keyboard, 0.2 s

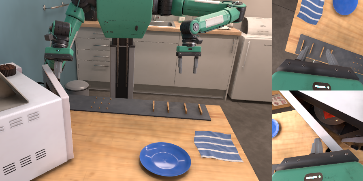R -324 378 974, -2 86 -50, -100 1 5, 0. L 269 382 1121, 2 97 -26, -100 0 -9, 62. Base. Camera 634, 2 41 91, 100 -4 0

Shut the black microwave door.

R> a16 s7 q1
